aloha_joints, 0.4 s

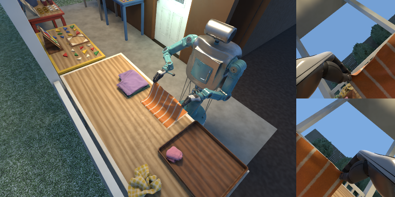R joints 24 45 -44 126 -28 -50 70, 531 -176 998, 74 10 -67, 66 10 74, 0, tips 14 37 125, 17 49 125, 4 47 126. L joints 2 6 -10 129 -1 -38 7, 517 164 1001, 74 -12 -67, -66 10 -75, 0, tips 13 -38 126, 19 -50 125, 4 -48 126. Torso joints 328. Base. Camera 1215 565 1970, -41 -49 -77, -80 60 4
[0.031, 0.111, -0.171, 2.244, -0.025, -0.661, 0.120, 0.00, 0.013, -0.038, 0.126, 0.019, -0.050, 0.125, 0.004, -0.048, 0.126, 0.417, 0.784, -0.762, 2.196, -0.494, -0.870, 1.227, 0.00, 0.014, 0.037, 0.125, 0.017, 0.049, 0.125, 0.004, 0.047, 0.126, 0.328, 0.000, 0.000, 0.000]

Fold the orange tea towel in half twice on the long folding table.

[0.279, 0.227, -0.243, 2.125, -0.067, -0.712, 0.312, 0.00, 0.017, -0.063, 0.116, 0.019, -0.036, 0.120, 0.005, -0.040, 0.121, 0.625, 0.722, -0.762, 2.063, -0.350, -0.832, 1.150, 0.00, 0.017, 0.060, 0.116, 0.020, 0.034, 0.119, 0.005, 0.040, 0.122, 0.328, 0.000, 0.000, 0.000]
